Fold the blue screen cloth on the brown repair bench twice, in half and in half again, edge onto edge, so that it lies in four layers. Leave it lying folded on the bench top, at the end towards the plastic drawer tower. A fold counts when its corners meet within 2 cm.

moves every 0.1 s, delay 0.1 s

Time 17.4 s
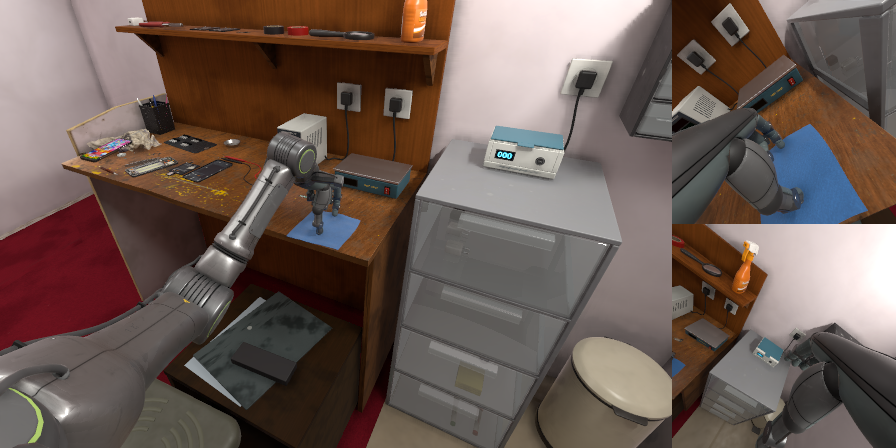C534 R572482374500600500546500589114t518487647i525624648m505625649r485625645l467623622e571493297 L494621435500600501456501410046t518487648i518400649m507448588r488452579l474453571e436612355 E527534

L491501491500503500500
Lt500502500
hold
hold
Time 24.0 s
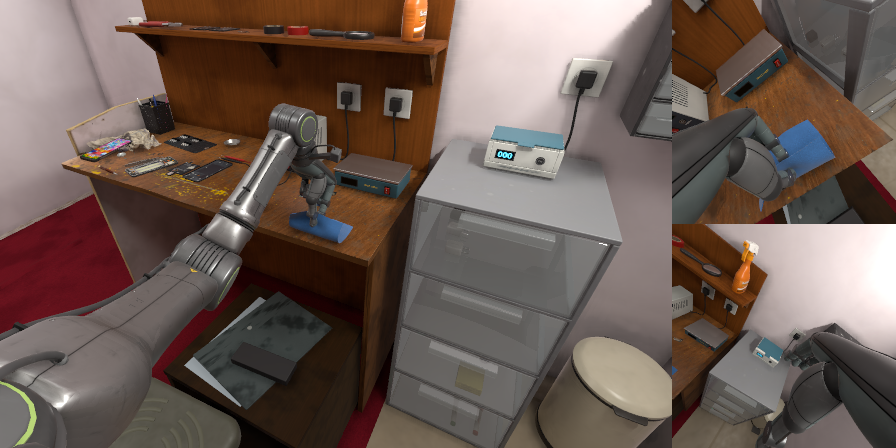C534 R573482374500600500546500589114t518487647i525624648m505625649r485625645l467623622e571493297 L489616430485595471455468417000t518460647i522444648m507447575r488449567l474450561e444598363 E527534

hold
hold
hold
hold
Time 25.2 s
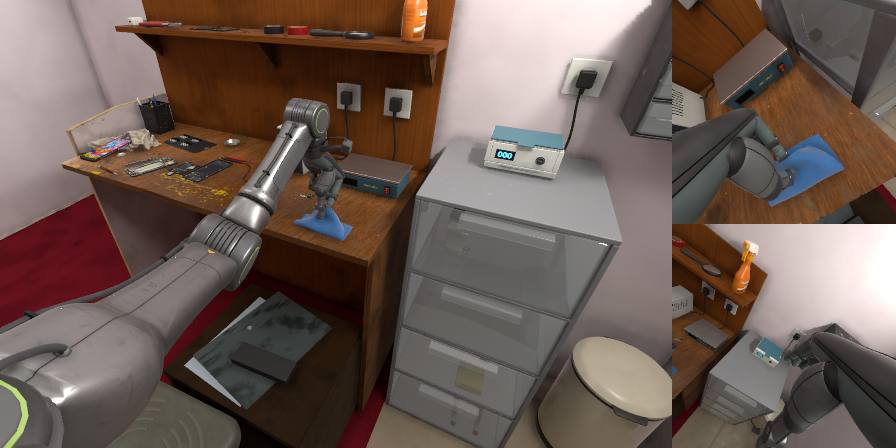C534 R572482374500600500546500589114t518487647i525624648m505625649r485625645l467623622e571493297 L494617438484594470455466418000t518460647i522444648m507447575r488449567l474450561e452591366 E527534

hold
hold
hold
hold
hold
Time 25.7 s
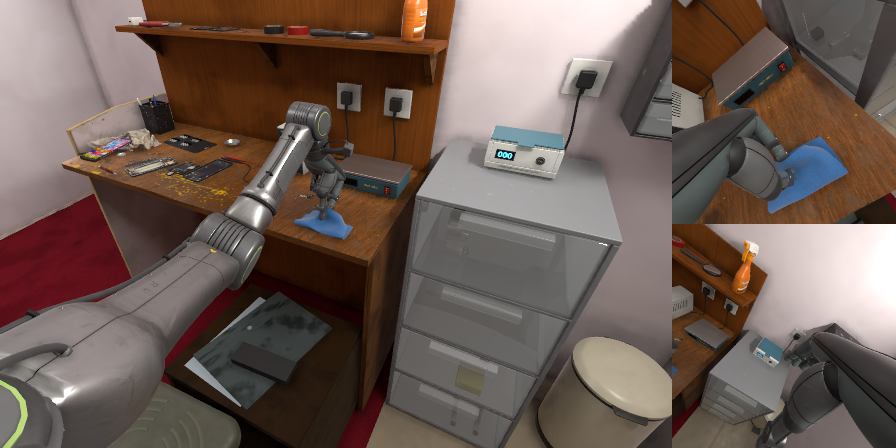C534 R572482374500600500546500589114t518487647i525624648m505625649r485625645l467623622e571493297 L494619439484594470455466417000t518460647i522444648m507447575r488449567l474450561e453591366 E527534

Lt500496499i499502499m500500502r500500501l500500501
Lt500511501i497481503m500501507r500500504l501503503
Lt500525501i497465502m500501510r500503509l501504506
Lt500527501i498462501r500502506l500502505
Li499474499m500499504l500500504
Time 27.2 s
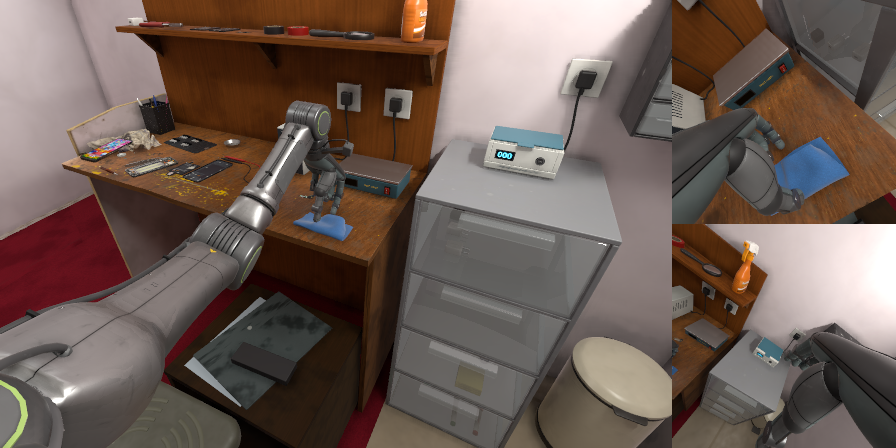C534 R572482374500600500546500589114t518487647i525624648m505625649r485625645l467623622e571493297 L494618440484594471455467417047t518489648i518401649m507448588r488452578l475454571e453591366 E527534

L503499503506500498500
L503496504511499495500
L502491503516499492500i500497500
L499486498518498490500i500503500
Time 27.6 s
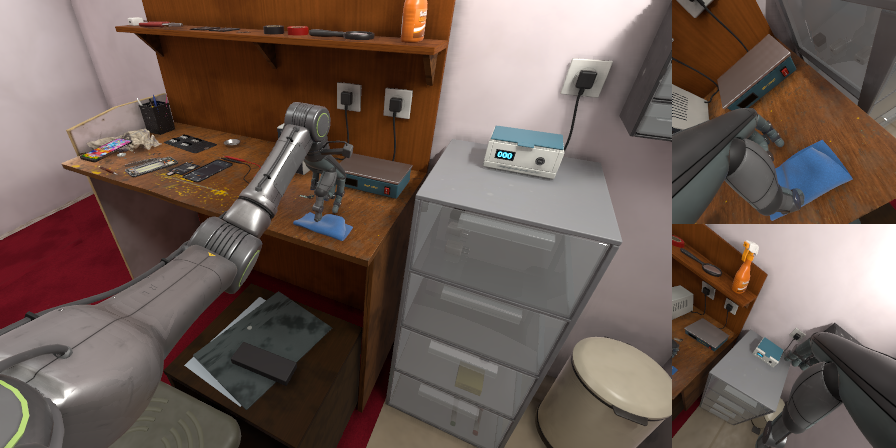C534 R572482374500600500546500589114t518487647i525624648m505625649r485625645l467623622e571493297 L495618441487596477454473415050t518489648i518395649m507448588r488452578l475454571e451593365 E527534

L496483493518496490500i500506500
L494486490514491491500
L493492490509485493500
L492498491504480495500i500501500
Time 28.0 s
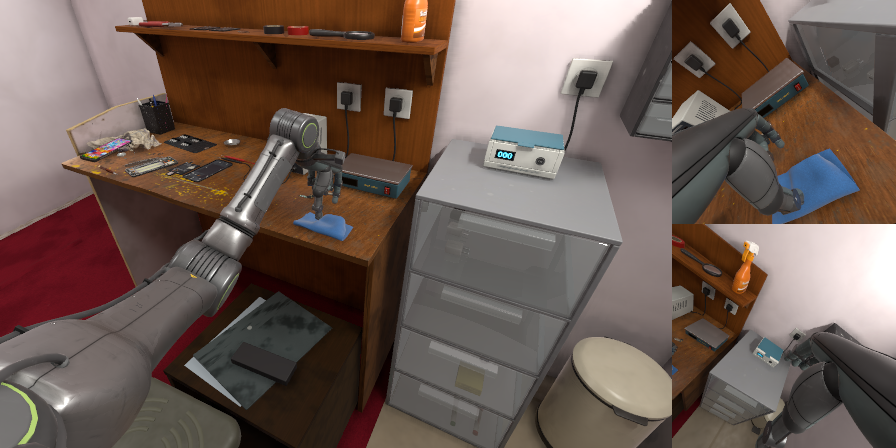C534 R572482374500600500546500589114t518487647i525624648m505625649r485625645l467623622e572493297 L495613440500600498459498409047t518489648i518400649m507448588r488452578l475454571e440605360 E527534

L493500492502478496500
L493500493501477496500
L493500493500477497500
L494500494500477497500
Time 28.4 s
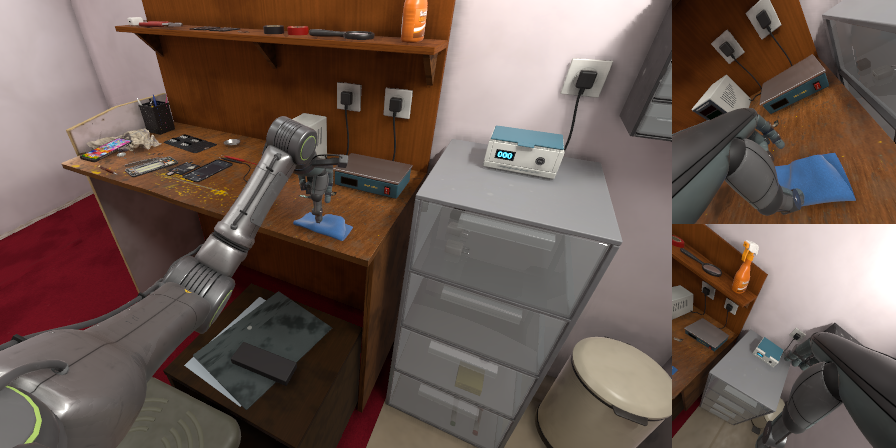C534 R572482374500600500546500589114t518487647i525624648m505625649r485625645l467623622e571493297 L492613438506600502484503401047t518489648i518400649m507448588r488452578l475454571e440609357 E527534

L494501494500478497500
L495501494500478497500
L495501494500478497500
L496501495500477497500
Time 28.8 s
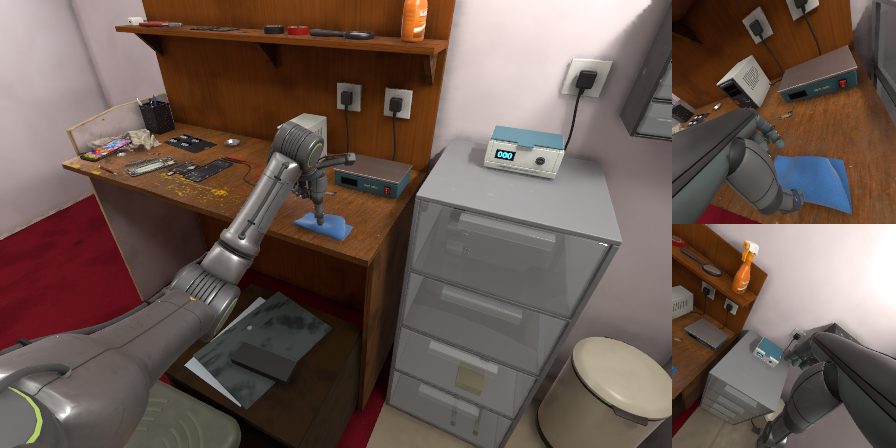C534 R572482374500600500546500589114t518487647i525624648m505625649r485625645l467623622e571493297 L490614437509600504511503401047t518489648i518400649m507448588r488452578l475454571e443612356 E527534

L497502496500477497500
L498504497500477497500
L499507497501478497500
L500510498501480498500
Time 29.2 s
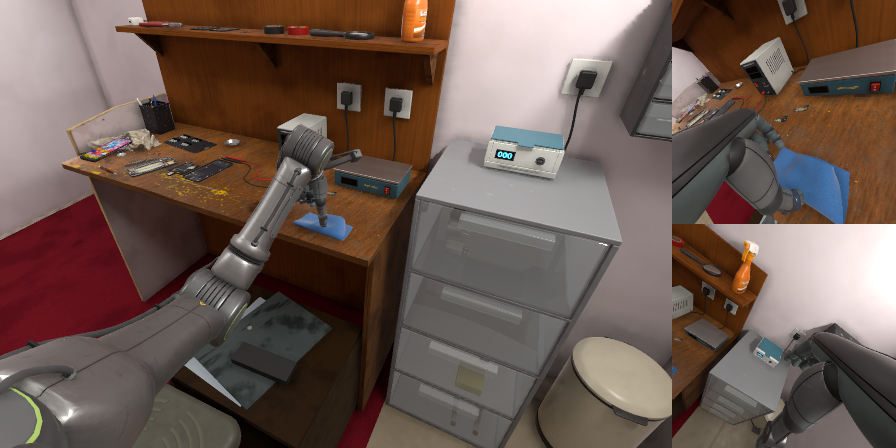C534 R572482374500600500546500589114t518487647i525624648m505625649r485625645l467623622e571493297 L489615436512599507538502408047t518489648i518400649m507448588r488452578l475454571e448614355 E527534

L500513498501482498500
L500512498501486498500
L500510498501490499500
L500506498501494500500
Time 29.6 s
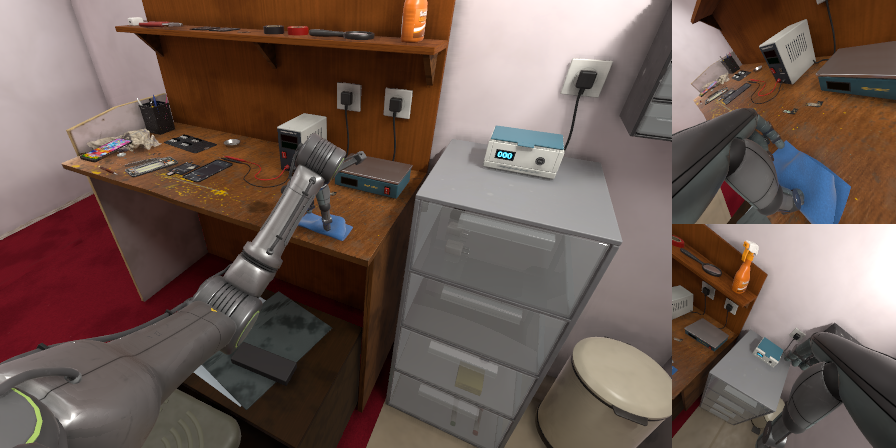C534 R572482374500600500546500589114t518487647i525624648m505625649r485625645l467623622e571493297 L489619436513599510555501417047t518489648i518400649m507448588r488452578l475454571e451616353 E527534

L500502499500497500500
hold
hold
hold
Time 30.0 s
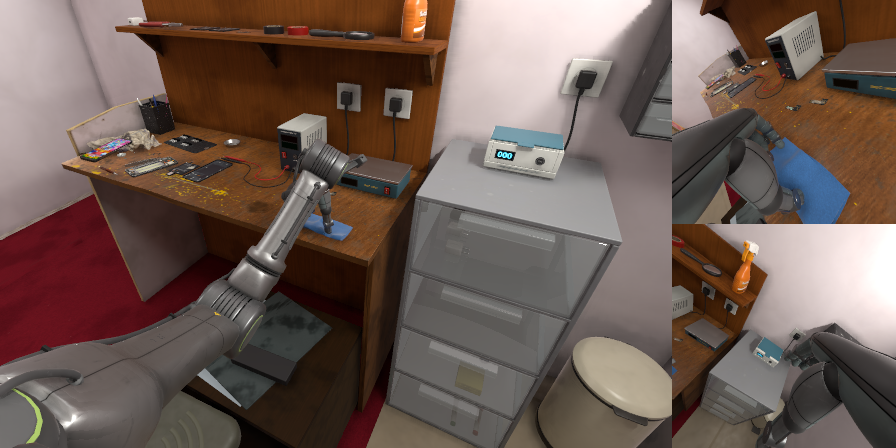C534 R572482374500600500546500589114t518487647i525624648m505625649r485625645l467623622e571493297 L489621436513598511560501420047t518489648i518400649m507448588r488452578l475454571e453616352 E527534

hold
L501499499500502500500t500499500
L501500498500505500500
L501500498501509500500
L500501498501512500500
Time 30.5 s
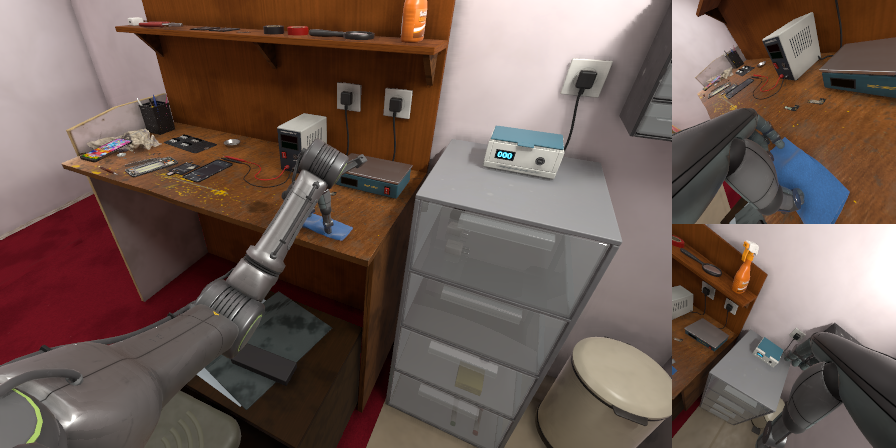C534 R572482374500600500546500589114t518487647i525624648m505625649r485625645l467623622e571493297 L489621436514598511557501418046t518488648i518400649m507448588r488452578l475454571e452616352 E527534

L500501499500516500500t499500500
L500501498500519500500
L500500498500521500500t498500500
L500500498500522500500t497501500
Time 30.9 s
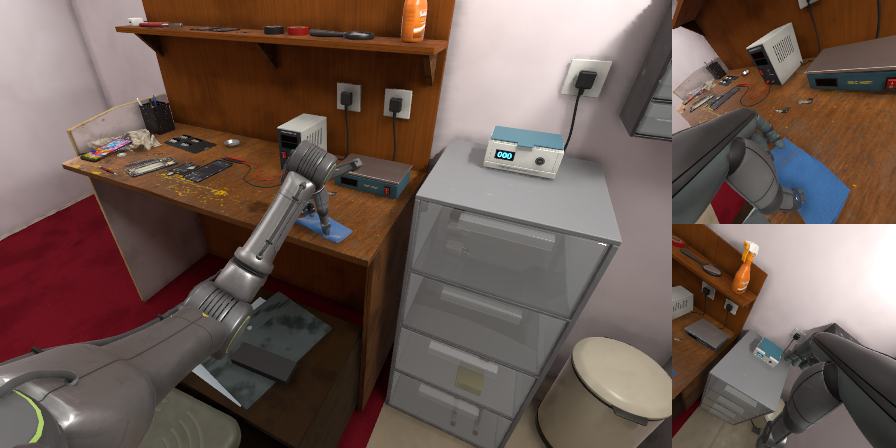C534 R572482375500600500546500589114t518487647i525624648m505625649r485625645l467623622e571493297 L489621436516598508541501409046t520488648i518400649m507448588r488452578l475454571e447617352 E527534

L500500498500523500500
L500500498501523500500
L501500497501523500500
L500500498500522500500t497500500
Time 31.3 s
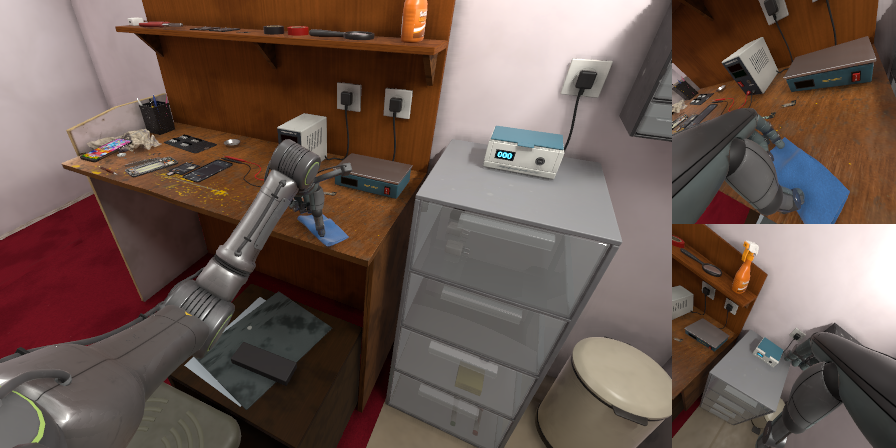C534 R572482375500600500546500589114t518487647i525624648m505625649r485625645l467623622e571493297 L489621435517599504515501401047t518488648i518400649m507448588r488452578l475454571e439617353 E527534

L501501498500522500500
L500500498500522499500
L501500498501522499500
L500500498501522499500
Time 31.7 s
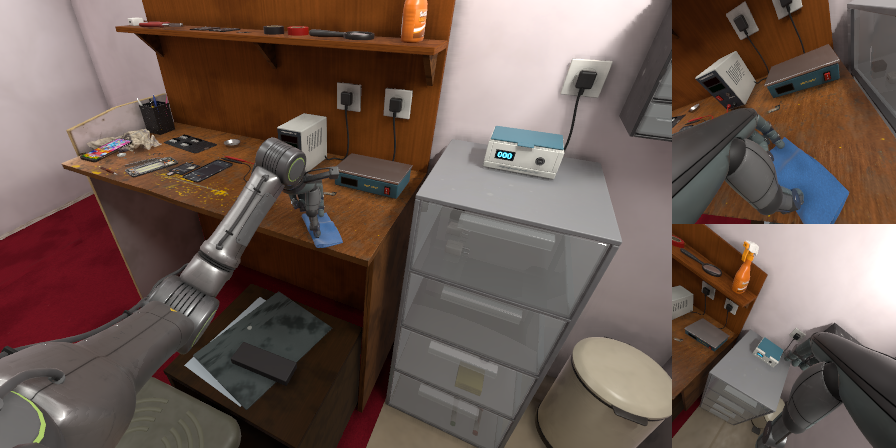C534 R572482375500600500546500589114t518487647i525624648m505625649r485625645l467623622e571493297 L490621434517599498485501401046t517488648i518400649m507448588r488452578l475454571e430614354 E527534

L501500498501522500500t499500500
L500501498500523500500
L501500498500523499500
L500500498500522499500
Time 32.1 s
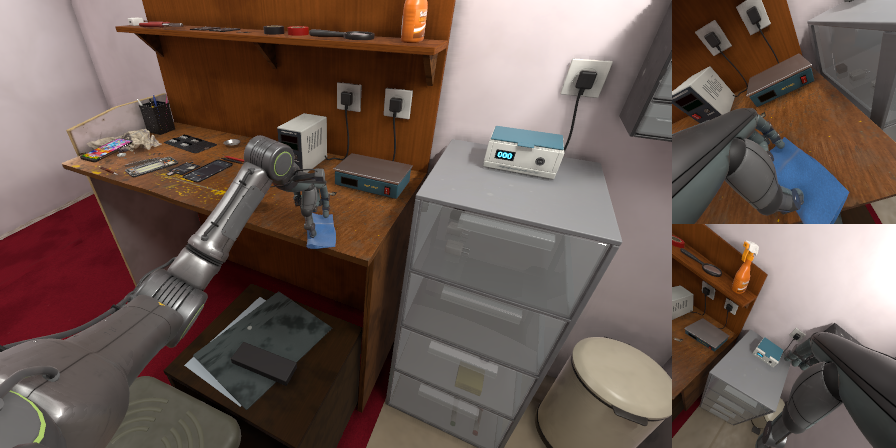C534 R572482375500600500546500589114t518487647i525624648m505625649r485625645l467623622e572493297 L490621434516599494463501407046t518488648i518400649m507448588r488452578l475454571e427612355 E527534

L500500498500522499500
L501500498500522500500
L501499498501522500500t499500499
L501499498501521499500t500501499
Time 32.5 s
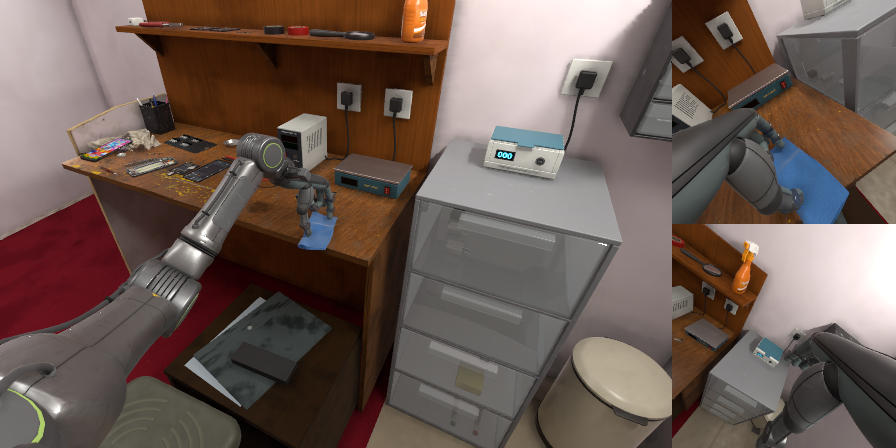C534 R572482375500600500546500589114t518487647i525624648m505625649r485625645l467623622e572493297 L490621433514599490440500420046t517488648i518400649m507448588r488452578l475454571e425608356 E527534

L501499498500519499500t501501500
L501499498500515499500
L501499498500511500500t501500500
L501500498500507500500t501500500
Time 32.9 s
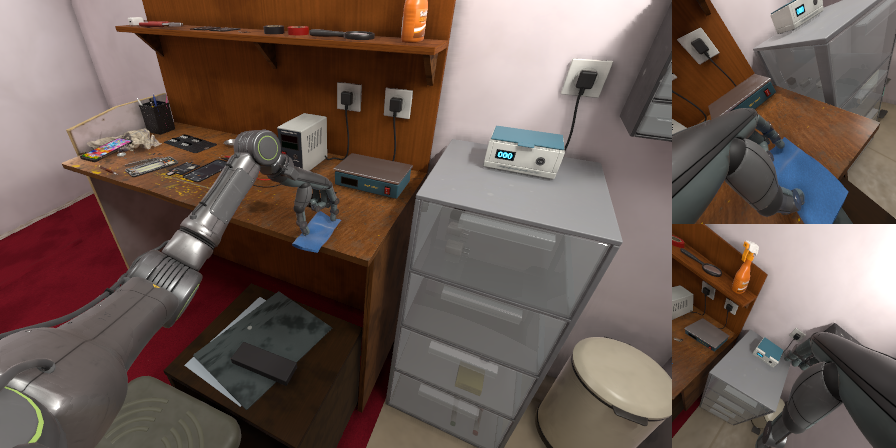C534 R573482374500600500546500589114t518487647i525624648m505625649r485625645l467623622e572493297 L490621433512598487423501436047t519489648i518400649m507448588r488452578l475454571e426604359 E527534

Lt501500500
hold
Lt501500501i501501501
Li501501500
hold
L500497498501499500500t499497500i500501500
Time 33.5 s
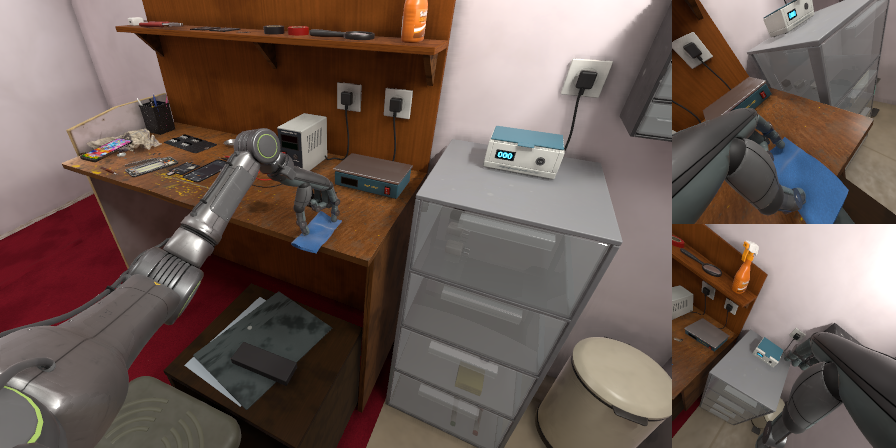C534 R573482374500600500546500589114t518487647i525624648m505625649r485625645l467623622e572493297 L490621433511598487421501439047t520489648i518401649m507448588r488452578l475454571e426604359 E527534

L499490496504498498500t498494500i499504500
L496485492508495496500t498490500i499508500
L493484486512492494500t499490500i500510500
L490489480515489492500t500497500i501504500
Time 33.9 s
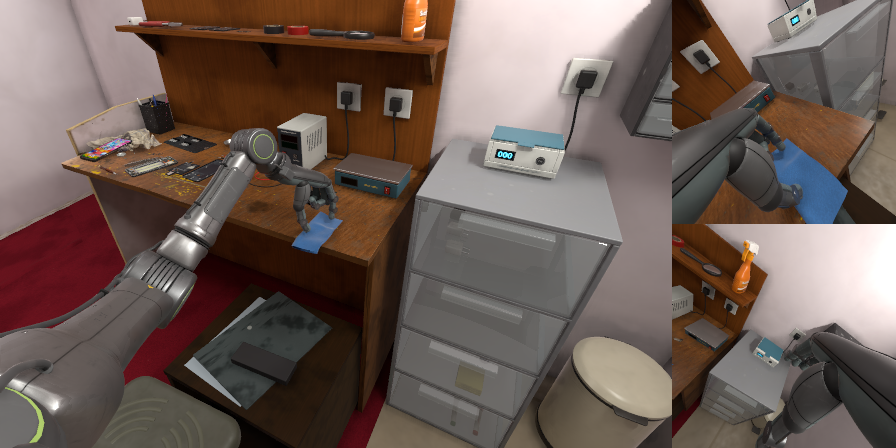C534 R572482374500600500546500589114t518487647i525624648m505625649r485625645l467623622e572493297 L489618431515599495424508435033t518479648i518409649m507448588r488452578l475454571e420606356 E527534

L489494474517488491500i500501500
L487498471517488491500t500499500i500502500
L487500469517488491500t500497499i500504499
L488501470517488491500t500499500i500501500
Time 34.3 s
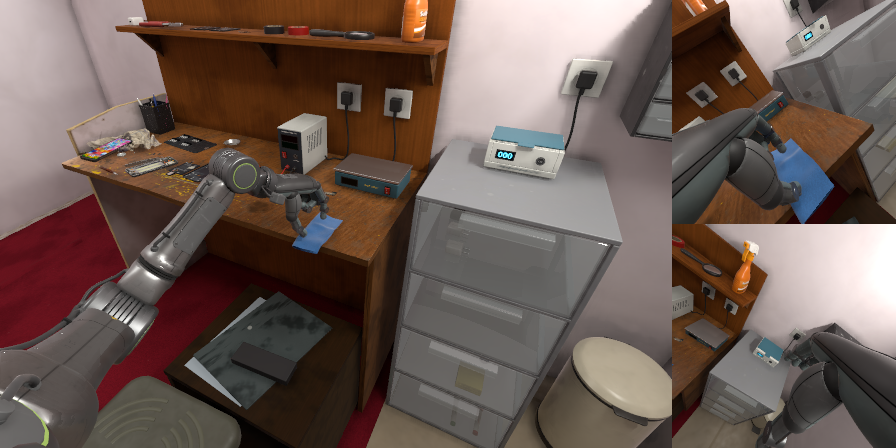C534 R573482374500600500546500589114t518487647i525624648m505625649r485625645l467623622e572493297 L486616425523596515434527429031t518478648i518411649m507448588r488452578l475454571e408613348 E527534

L490501473517488491500t500499500i500501500
L492502477517489491500t500494499i500505499m500500499r500500499l500500499
L493507480518489491500t499500500i499500500m500500501r500500501l501500500
L495513484518488490500t499501500m500500501
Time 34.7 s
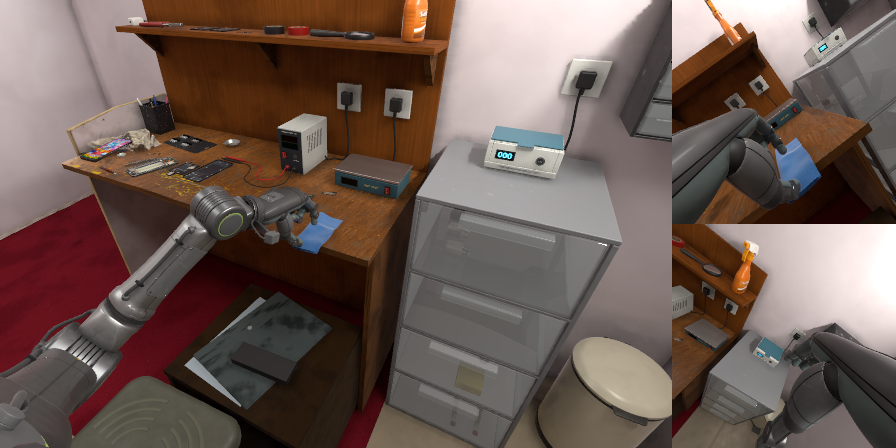C534 R573482375500600500546500589114t518487647i525624648m505625649r485625645l467623622e572493297 L483617417529588538449548429025t518474648i518415648m507448588r488452578l474454570e396622334 E527534

L497520488518488490500i500498501
L500523494516489492500
L505522504512492495500
L508516513507495497500
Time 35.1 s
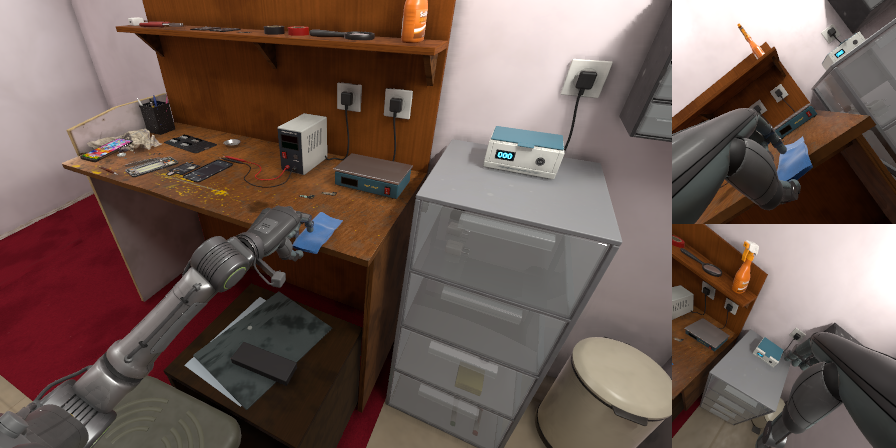C534 R573482375500600500546500589114t518487647i525624648m505625649r485625645l467623622e572493297 L482624415532574559465567435029t518476648i518412650m507448589r488452579l475454571e399639315 E527534

L510509517
L508503514
hold
hold
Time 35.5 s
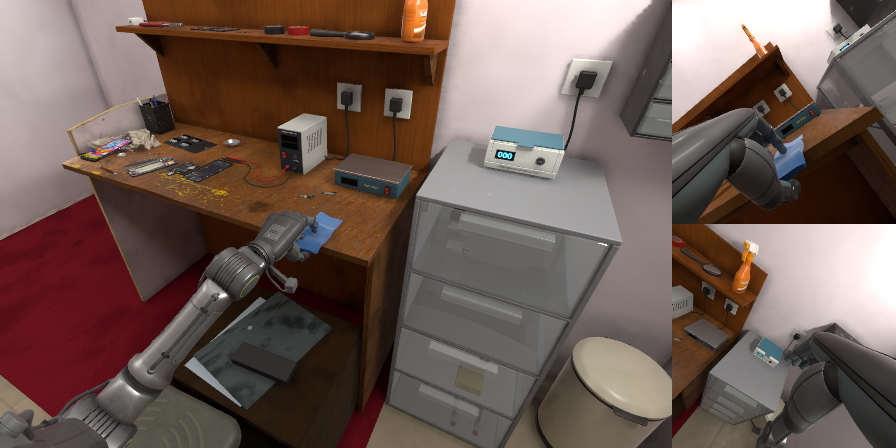C534 R573482375500600500546500589114t518487647i525624648m505625649r485625645l467623622e572493297 L485626421532572562467569436029t518476648i518412650m507448589r488452579l475454571e405642315 E527534

hold
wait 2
L500498499t500497500i499503500
L500497498t500495500i499506500
L499496497t500495500i500506500
